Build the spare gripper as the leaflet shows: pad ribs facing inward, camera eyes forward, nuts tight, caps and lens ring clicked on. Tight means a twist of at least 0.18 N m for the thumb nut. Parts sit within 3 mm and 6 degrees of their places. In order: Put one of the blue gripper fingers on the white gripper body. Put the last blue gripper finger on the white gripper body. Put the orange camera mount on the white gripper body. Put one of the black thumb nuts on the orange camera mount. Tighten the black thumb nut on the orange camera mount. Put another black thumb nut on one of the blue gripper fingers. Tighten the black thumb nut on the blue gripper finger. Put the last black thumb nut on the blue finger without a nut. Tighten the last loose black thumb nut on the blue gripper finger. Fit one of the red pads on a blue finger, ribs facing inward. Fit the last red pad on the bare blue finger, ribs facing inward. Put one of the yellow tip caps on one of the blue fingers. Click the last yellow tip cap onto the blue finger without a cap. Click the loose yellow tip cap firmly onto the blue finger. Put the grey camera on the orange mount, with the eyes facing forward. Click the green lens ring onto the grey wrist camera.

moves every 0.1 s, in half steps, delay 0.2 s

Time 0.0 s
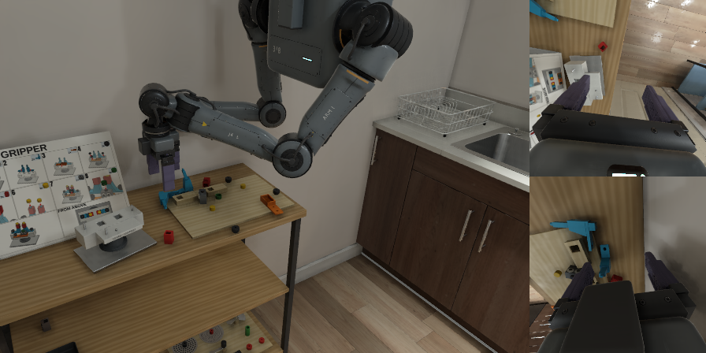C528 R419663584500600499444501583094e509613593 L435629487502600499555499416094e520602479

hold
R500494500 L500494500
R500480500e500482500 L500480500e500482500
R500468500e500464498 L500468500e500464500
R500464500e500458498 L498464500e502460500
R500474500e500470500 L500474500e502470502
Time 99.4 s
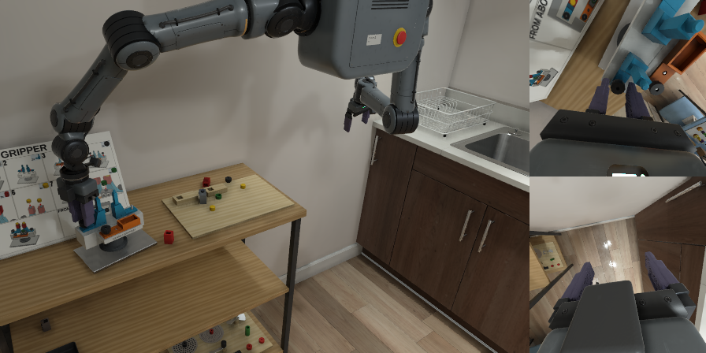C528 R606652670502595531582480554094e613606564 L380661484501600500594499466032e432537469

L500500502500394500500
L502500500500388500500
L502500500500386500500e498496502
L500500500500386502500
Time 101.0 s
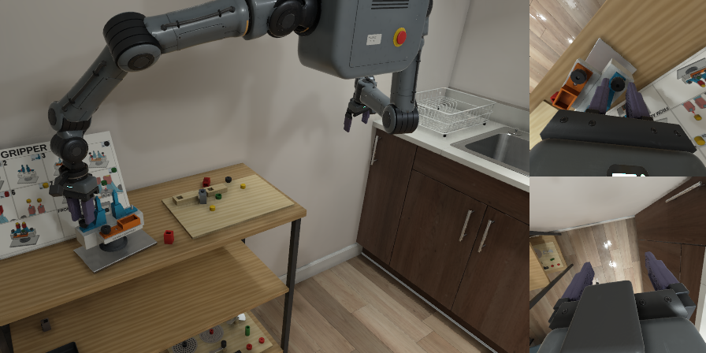C528 R606652670502595531582480554094e613606564 L382660484499600499400499508032e433538468

L500500500500386500500
L500500500500386500500
L500500500500384500500
L500500500500386500500e498498502
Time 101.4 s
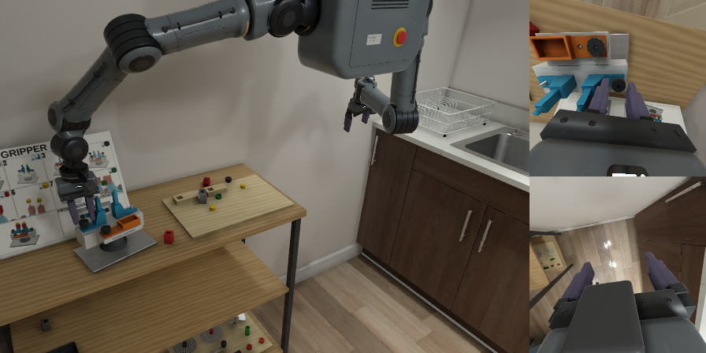C528 R606652670502595531582480554094e613606564 L382660485500600498439498421032e433538467

L500500498500386500500
L498498500500386500500
L500500498500390500500
L500500500500404500500
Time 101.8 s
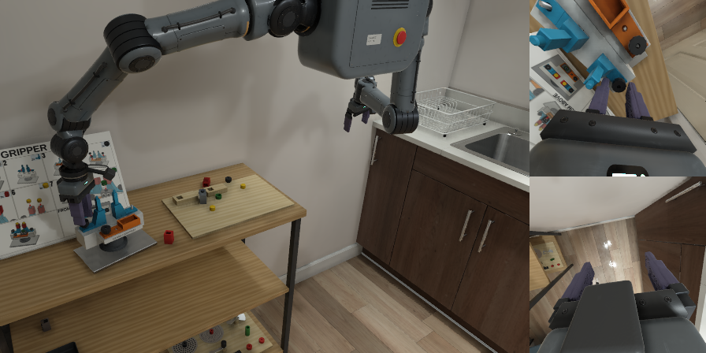C528 R606653670502595531582480554094e613606564 L381660485501600498511498401032e433539467

L502500500500428500500
L500500500500460500500
hold
hold
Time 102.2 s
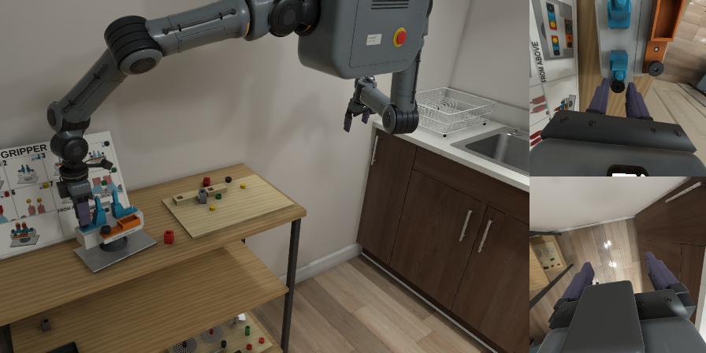C528 R606652670502595531582480554094e613606564 L381660484502600499562498422032e433539467

hold
L500510500
L500520500500500500492
hold
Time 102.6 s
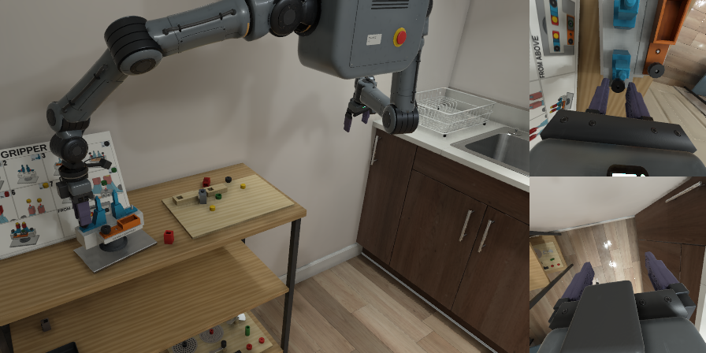C528 R606653670502595531582480554094e613606564 L380662484502600499562498422032e433540467

L500504500
hold
L500500500500500502492
hold
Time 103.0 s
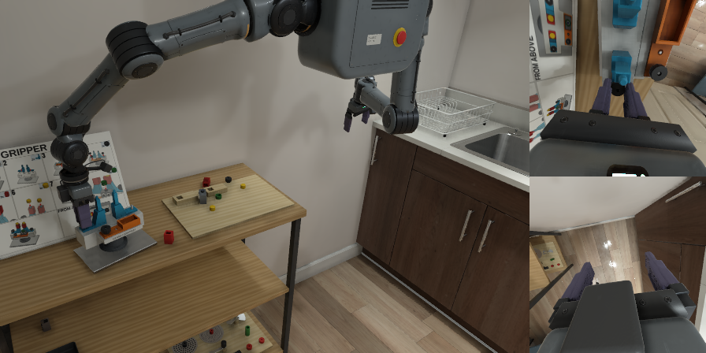C528 R606653670502595531582480554094e613606564 L381663484502600499562498422025e433542468

L500500500500504500500
L498500500500528500500
L498500500502556500500
L498500500500580500500
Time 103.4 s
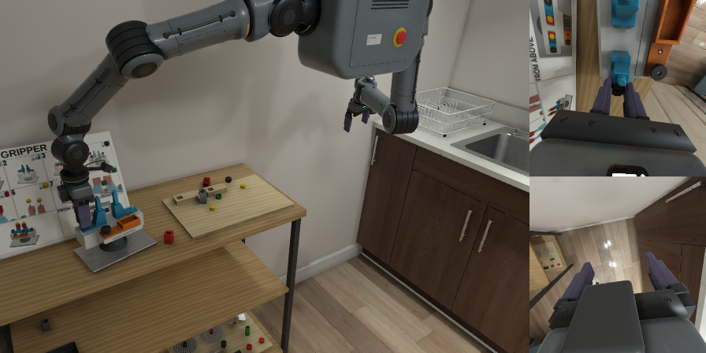C528 R606653670502595531582480554094e613606564 L381663484501600499555498416025e433541468

L498500500500598500500
L498500500500606500500
L498500500500606500500
L498500502500606500500
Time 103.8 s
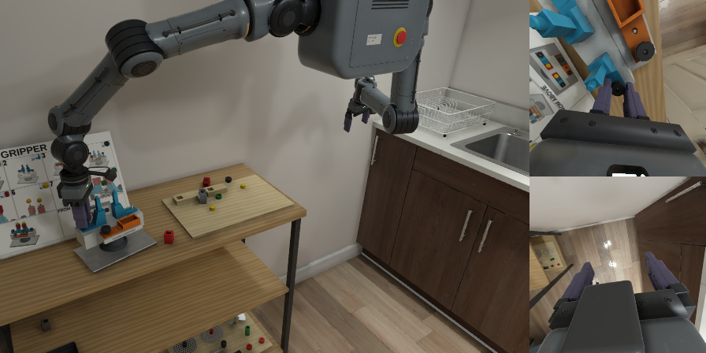C528 R606653670503595531582480554094e613606564 L381663484501600498487498401025e433541468

L498500502500606500500
L498500502500606500500
L498500502500606500500
L498500502500606500500
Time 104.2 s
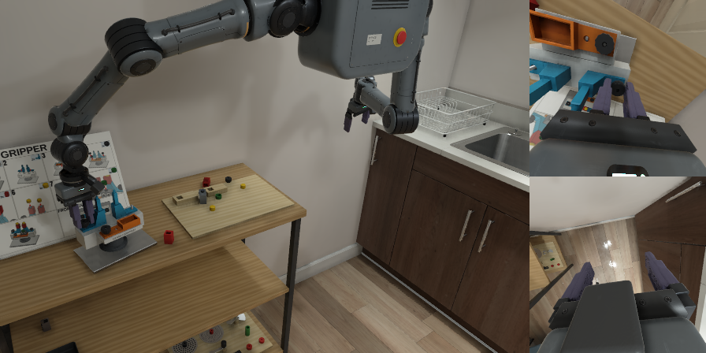C528 R606653670503595531582480554094e613606564 L382663484500600498419499442025e433540469

L498500502500606500500
L498500502500606500500
L498500502500606500500
L500500502500606500500
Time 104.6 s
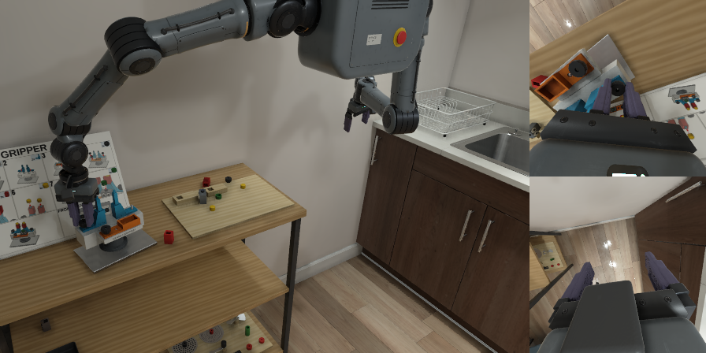C528 R606653670503595531582480554094e613606564 L382663483499600499402499520025e432540469

L500500502500608500500
L500498502500608500500
L500498502502606500500
L500498502500606500500
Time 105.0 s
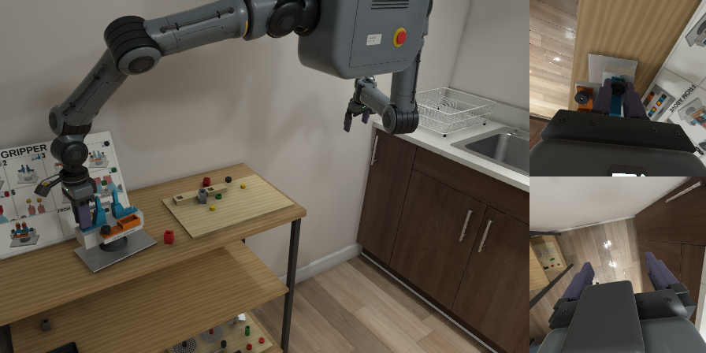C528 R606653670503595531582480554094e613606564 L382663483498600500448499586025e432539469

L500498502500606500500
L500498502500606500500
L502498500500606500500
L502498500500606498500e496494504
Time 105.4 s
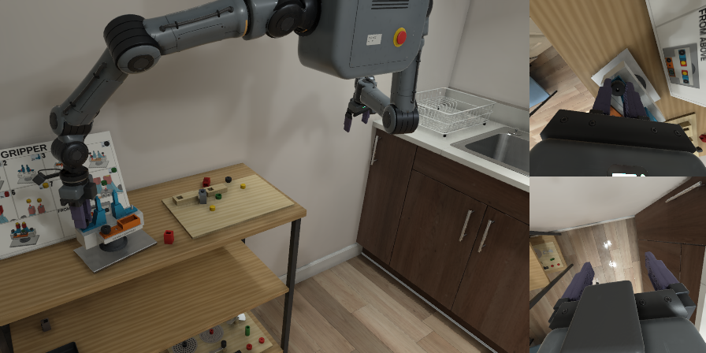C528 R606652670503595531582480554094e613606564 L381663482499600501528499596025e432539470

L500498500500608498500
L500498500500606500500
L500498500500606500500
L500498500500606500500
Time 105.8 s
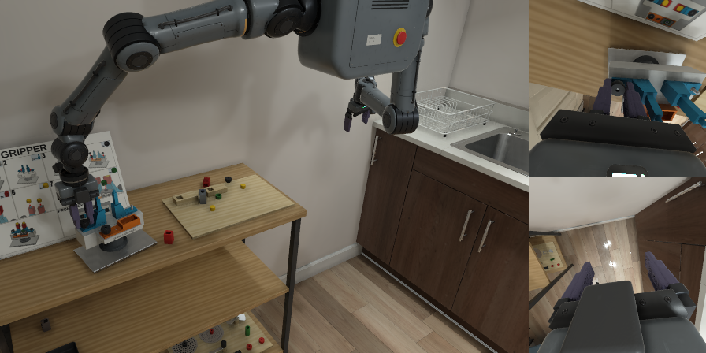C528 R606652670503595531582480554094e613606564 L380663483501600501593499536025e431538470

L500498500500602500500
L500498500500588500500
L500498500500568500515
L500498500500538500507
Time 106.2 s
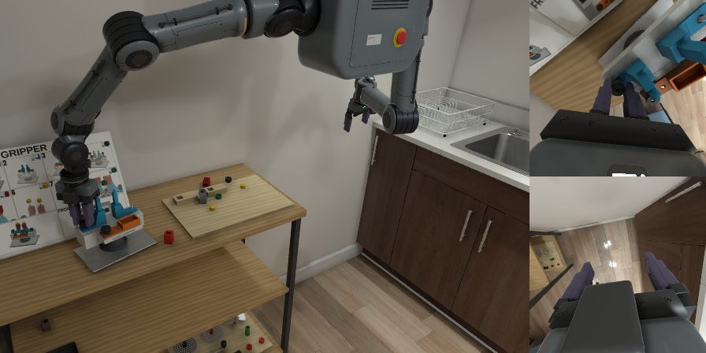C528 R606652670503595531582480554094e613606564 L380663484501600501594499465025e431537470

hold
hold
hold
hold
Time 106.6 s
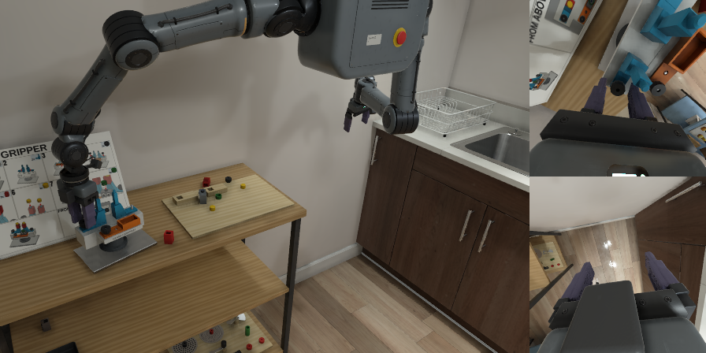C528 R606652670502595531582480554094e613606564 L380663484501600501590499456034e431537470

hold
L500492500
L498486500500496500500
L498486500500472500500
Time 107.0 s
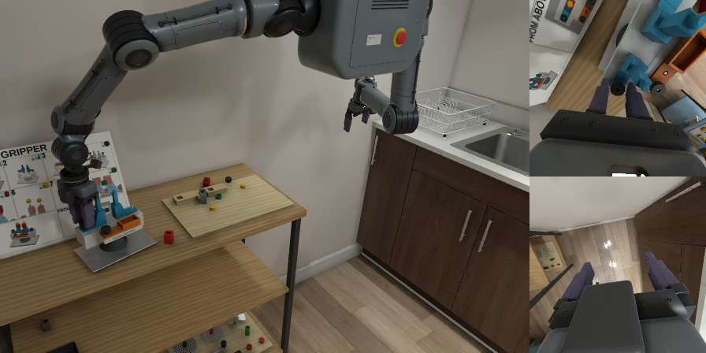C528 R606652670503595531582480554094e613606564 L380662484501600500590499456032e431537470

L500492502500442500500
L502498502500414500500
L500500500500394500500
L500500498500388500500
